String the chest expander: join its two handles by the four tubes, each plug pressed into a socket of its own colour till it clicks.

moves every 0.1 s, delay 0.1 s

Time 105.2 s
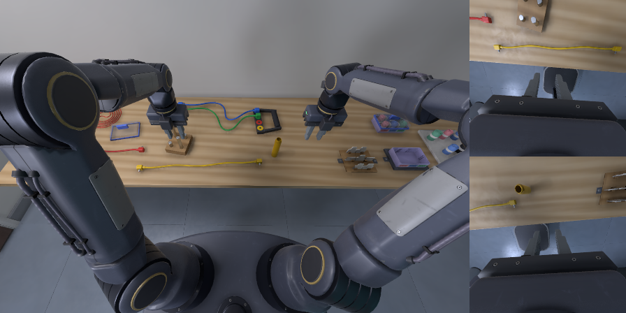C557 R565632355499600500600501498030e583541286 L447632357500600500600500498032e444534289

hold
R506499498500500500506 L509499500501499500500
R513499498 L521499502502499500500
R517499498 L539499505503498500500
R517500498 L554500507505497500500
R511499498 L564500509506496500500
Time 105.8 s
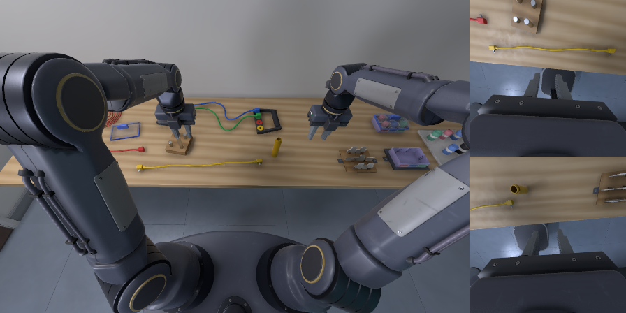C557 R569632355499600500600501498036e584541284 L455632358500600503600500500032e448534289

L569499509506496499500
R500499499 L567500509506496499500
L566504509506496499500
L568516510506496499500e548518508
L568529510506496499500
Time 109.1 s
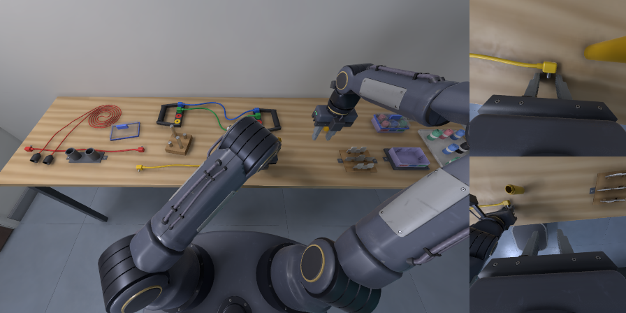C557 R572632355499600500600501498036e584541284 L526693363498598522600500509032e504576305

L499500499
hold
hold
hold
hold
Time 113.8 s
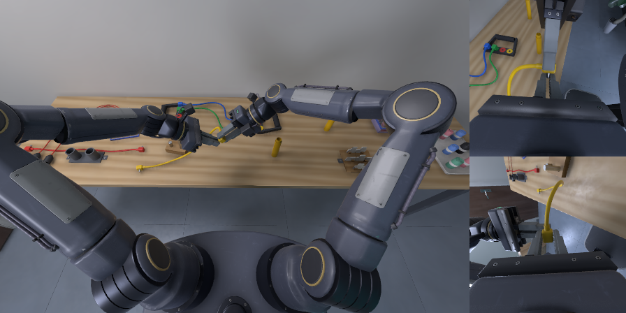C557 R485632355423562485561578512021e581563313 L483636355577562515519500402006e402552295

hold
hold
hold
L501499499500500500524
hold
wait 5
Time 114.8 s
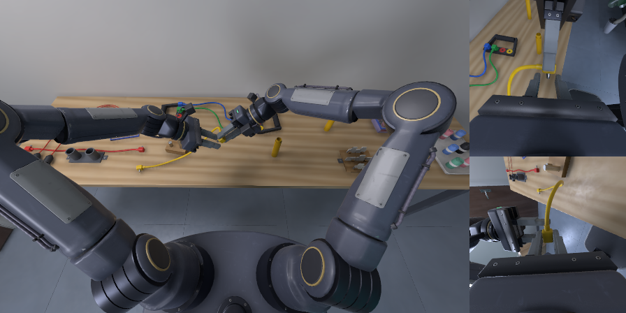C557 R485632355423562485561578512021e581563313 L483636355577562515519500402030e402552295

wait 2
L499499499
L496497499
L491492497
L484486496
L478483495499499501500
L469485497495496503500
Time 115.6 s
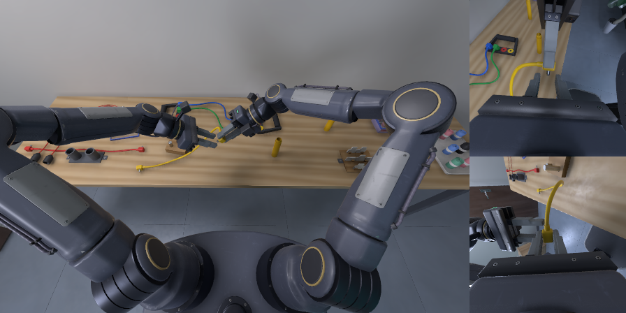C557 R485632355423562485561578512021e581563313 L479633354577562515519500402030e401550291

L461491500488491507500
L452496503482486511500
L441499504478480514500
L435500505478476516500
L432500505478474517500
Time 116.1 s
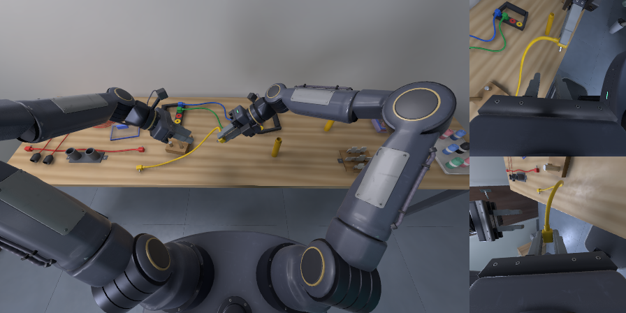C557 R485632355423562485561578512021e581563313 L460629354567573513535484408030e406543282

L431501505479473517500
L431504506482472518500
L432514506484471519500
L431528506486469519500
L434543505489469519500
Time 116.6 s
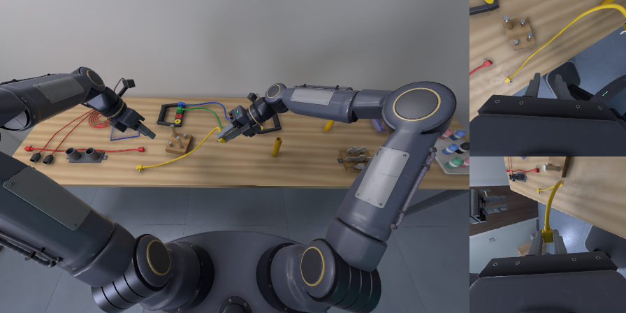C557 R485632355423562485561578512021e581563314 L420632358532594507583475450030e409542284

L436554505491470519500
L448557504494476516500
L464558502497483512500
L481552501499491507500
L493543500
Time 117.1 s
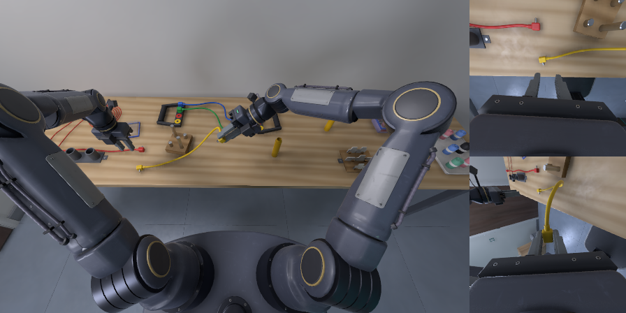C557 R485632355423562485561578512021e581563313 L391658360503600500600497496030e408552300

L500530500501499501500
L502516499
L501506499
hold
hold
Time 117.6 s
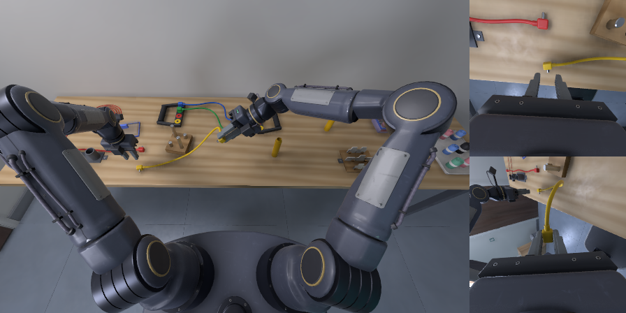C557 R485632355423562485561578512021e581563313 L389672361500600500600500500030e406559306

L501499499
hold
L501501498500499500500
L501506496500497500500
L502513492500495500500
L502521487500491500500
L503527486500490500500
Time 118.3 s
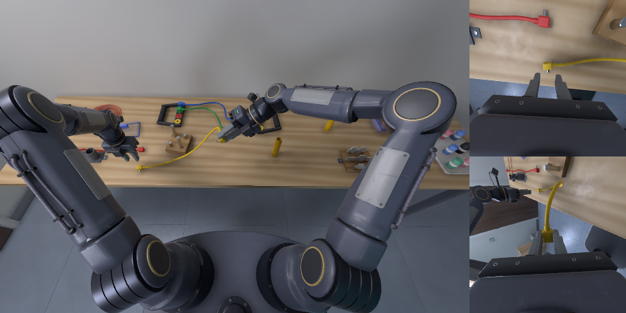C557 R485632355423562485561578512021e581563313 L389674359500600501600500504030e406559307

L502530488499491500500
L501529492500494500500
L501527496500497500500
L501521498
L501513499
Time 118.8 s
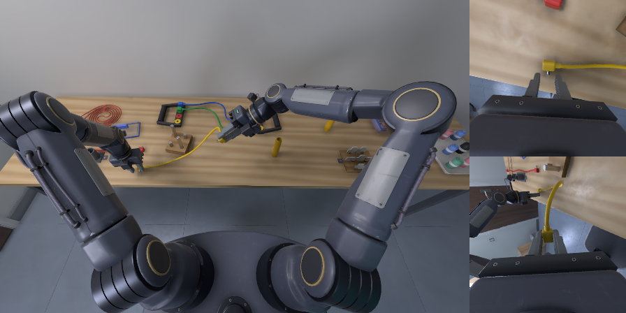C557 R485632355423562485561578512021e581563313 L390689355500600500599500517030e405567312

L501506499
hold
hold
hold
hold
L500499499500500500470
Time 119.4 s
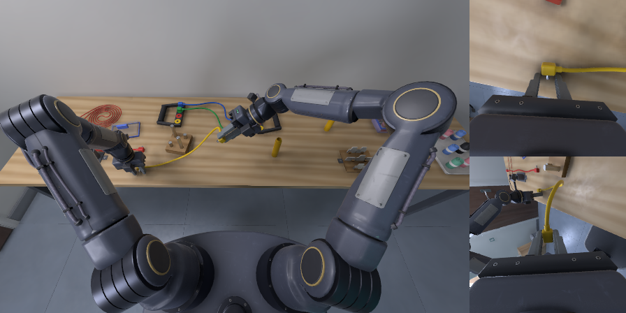C557 R485632355423562485561578512021e581563313 L390694355500600500599500517030e404569314

hold
hold
hold
hold
hold
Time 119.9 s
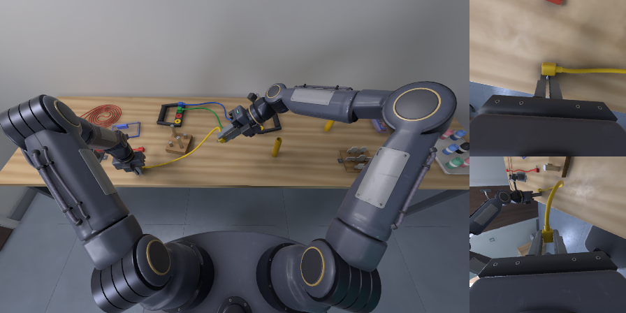C557 R485632355423562485561578512021e581563313 L390694354500600500599500517006e404569314

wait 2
R501499499501499499500 L501491499
R501499499503498498500 L501480499
R502499499507495496500 L501462500
R505499498512491494500 L500450500
R513499498516486491500 L500441499
R523499499518484488500 L501438499500501500500
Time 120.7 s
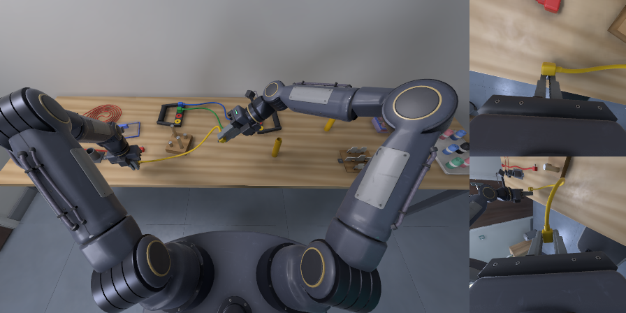C557 R486632355428568486564573524021e579560312 L390680355500600500599500517006e406560308

R533499499518482487500 L502438500500502500500
R542499500518480487500 L505436501500503500500
R551500502516479487500 L513438503500504500500
R557499504515479487500 L522441507500505500500
R560499507514478486500 L531450510500506500500
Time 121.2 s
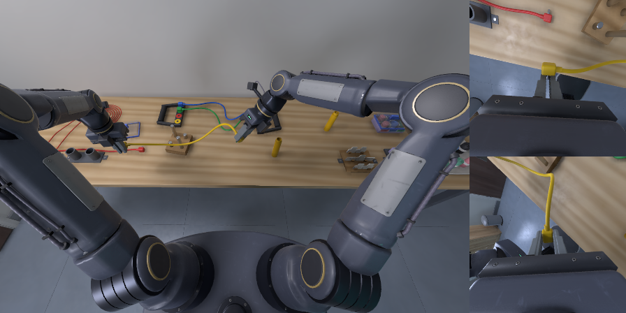C557 R504632355449585489562545564021e580553305 L392648355500600500599500513006e412545293

R556499509513478486500 L537463511500506500500
R549499510511477486500 L538481511500505500500
R546499510510477486500 L538492512500505500500
R545499510509476485500 L538498512500505500500
R544499509508477485500 L537499512500504500500
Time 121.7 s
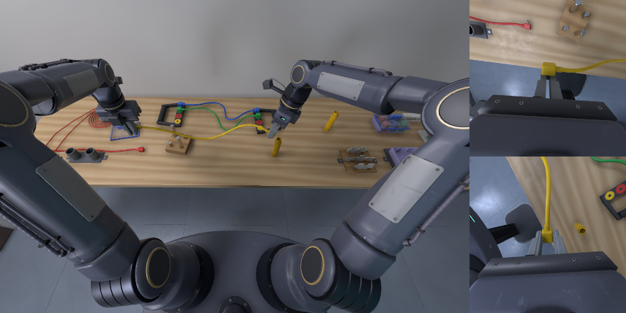C557 R532632360475597494536515592021e584550299 L410632361500600500600500503006e418540290

R541499508506478486500e504502499 L535500511
R535499507504482488500 L529500509
R522499504502488492500 L519499505501501499500
R510499502501494496500 L509499502
R503499500 L503499500
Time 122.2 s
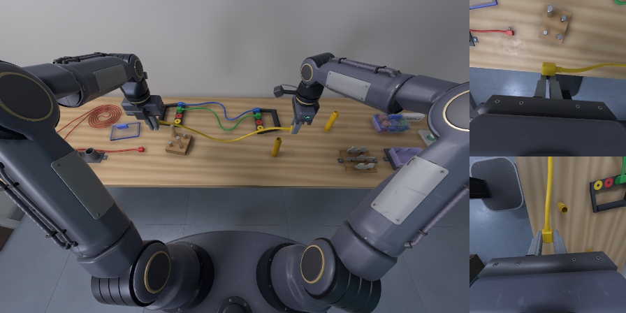C557 R550632365497600499505501600021e585550298 L425631367500600500600500499006e423541295

R501499499
L500500499
hold
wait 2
R499499499
hold
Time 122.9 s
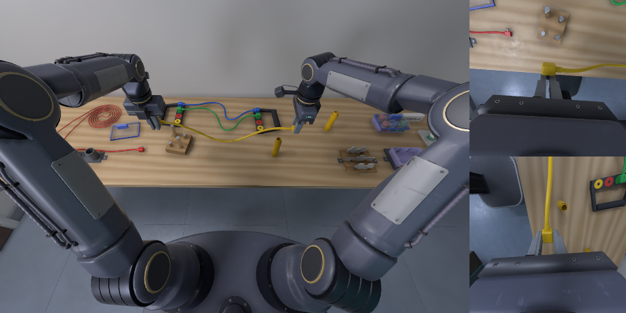C557 R552631365499600499502501600021e585550298 L427632367500600501600500498006e423541295

hold
hold
B501502500
B505508500
B510517500
L498500500 B515527500
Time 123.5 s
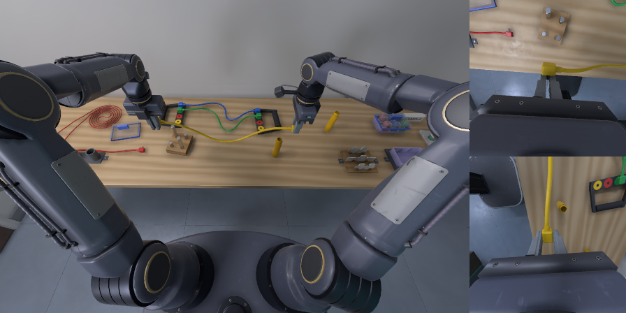C557 R551631365499600499502501600021e585550298 L426631367500600501600500498006e423541295

R496500500500499499500 B519536500
B524544499
R498499499 B527549499
B531555500
B533558500
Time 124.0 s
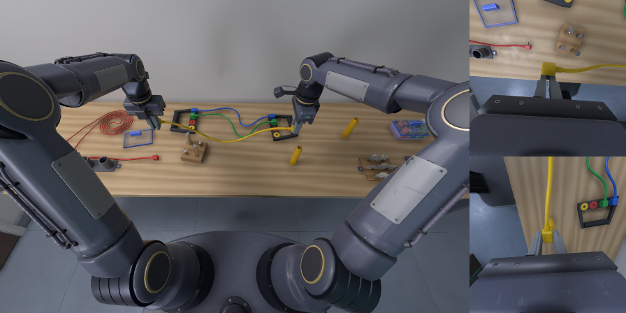C557 R551632365500600499501501600021e587550297 L426631367500600501600500498006e425541294

B534560499
B534562499
B534561500
B532558500
L502498498500500501500 B531555500
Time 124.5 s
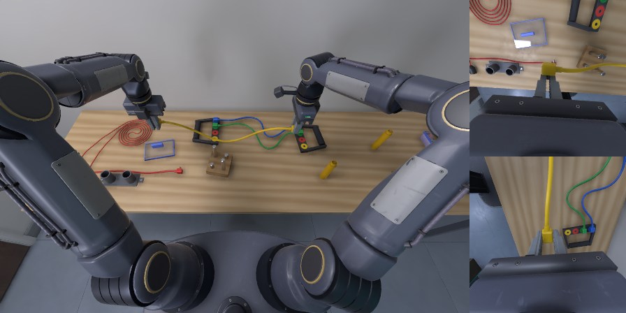C557 R551631365500600499501501600021e588550296 L427632367500600501600500498006e426541293

B527549499
B524543500
B520537500
B515527500
B510518500
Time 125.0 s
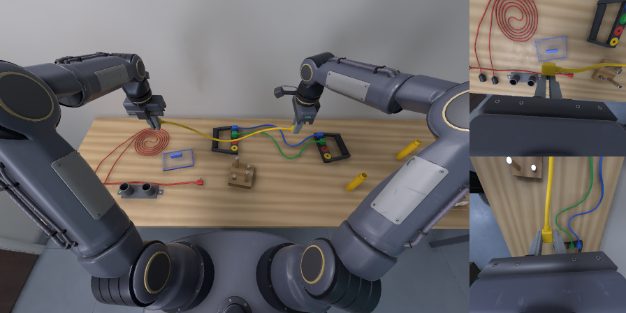C557 R552631365500600499501501600021e587550296 L427632367500600500600500498006e425541293

hold
hold
hold
hold
hold
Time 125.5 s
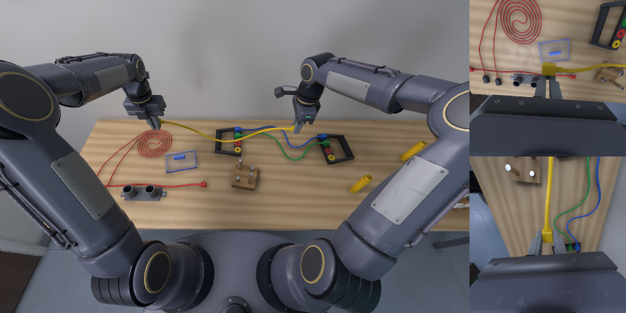C557 R551631365500600499502501600021e584550298 L427631367499600501600501498006e423541295

hold
hold
hold
R508499500 L509499501501503498500
R518499501500499500500 L521499504502507495500
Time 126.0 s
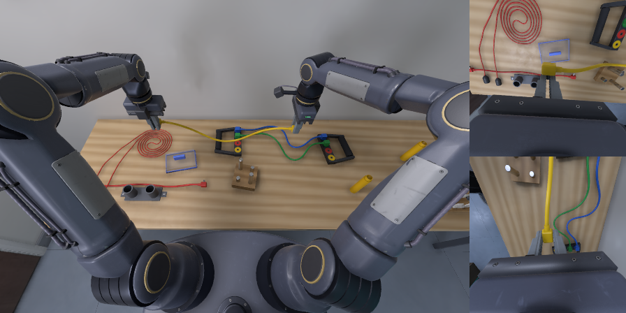C557 R551631365500600499501501600021e585550298 L427631367500600501600500498006e423541295

R535499503500498500500 L539500508505514492500
R548500504500497500500 L555500512507519489500
R555500504501498500500 L563501514509522487500
R558500505501498500500 L567504515511523486500
R559502506501497500500 L567510515513523487500
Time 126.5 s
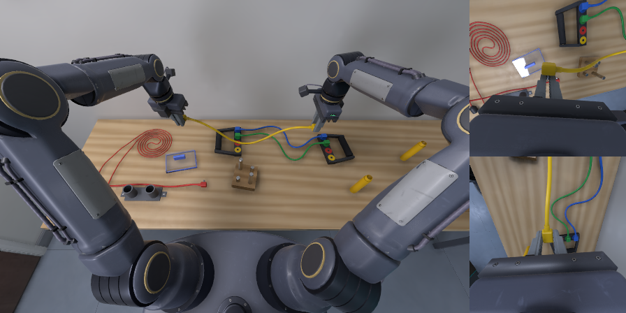C557 R570632367500600499498501600021e590551295 L448632372516598508595487472006e424542297

R558508506500496500500 L567514516514523487500
R557522505500497499500 L566517516515523488500
R556538505500498499500 L564518515516522488500
R546550504501498500500e522532511 L552518511517521489500
R533556503501498500500e520534512 L538518508519520489500
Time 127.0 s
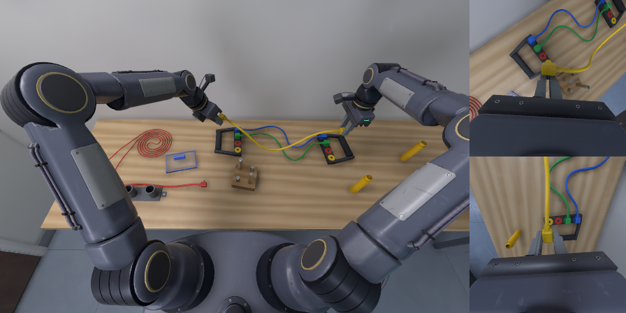C557 R603643371500600499493501600021e599559295 L486640381545587520568481429006e425550309

R517555501 L519517504519519490500
R504550500 L505516501518517491500
R499541498 L499514499515512493500
R498529499 L499510499510508496500
R500515499 L499504499505504498500
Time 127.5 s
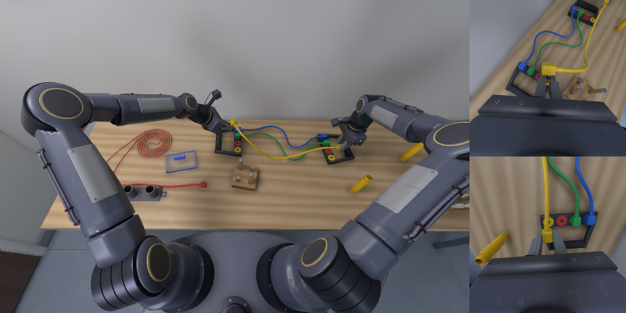C557 R610669371500600500491500600021e606574301 L494649383563572528543498410006e413565316

R500506499 L499502499
hold
R499499499
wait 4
R499498499
L498499499
hold
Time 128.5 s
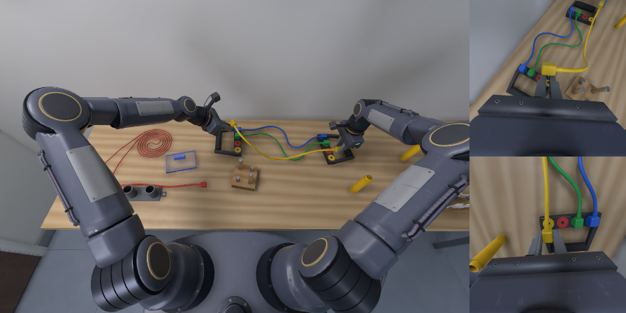C557 R610672371500600500491500600021e606576302 L493650383565571529541500409006e410568316

hold
R499499500 L500499498
hold
R499499499
hold
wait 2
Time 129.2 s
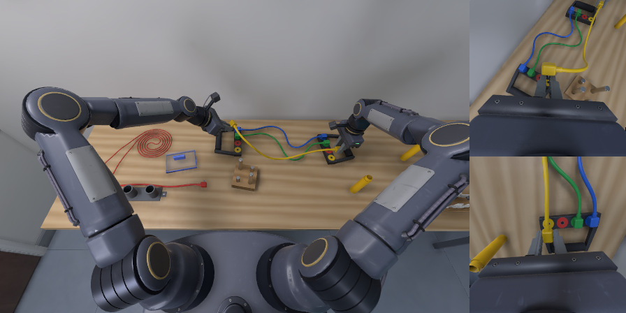C557 R610672371500600500491500600021e606576302 L493650383565571529541500409006e410568316

R500502499
R500505499
R500511499
R500514500
R500517500
R500516500
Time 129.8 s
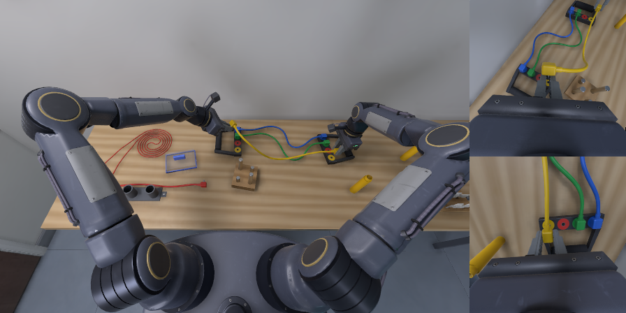C557 R610677371500600500491500600021e606578303 L493650383565571529541500409006e410568316

R500513499
R499511499
R499511499
R499511499
R500510499
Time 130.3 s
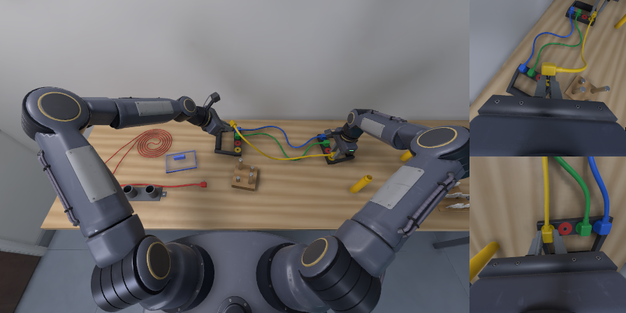C557 R610684372500600500491500600021e607583305 L493650383565571529541500409006e410568316

R500509499
R500508499
hold
hold
R500510499
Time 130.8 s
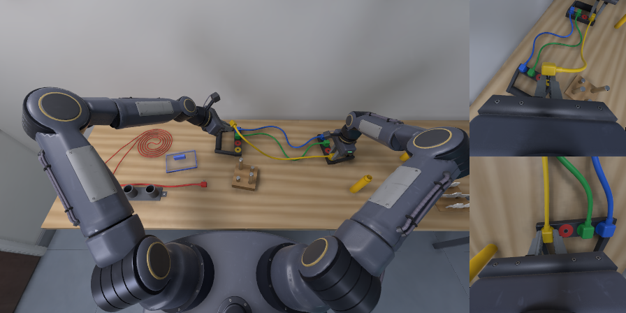C557 R610686372500600500491500600021e607584307 L493650383565571529541500409006e410568317

R500514499
R500516499
R500517499
hold
R500516499
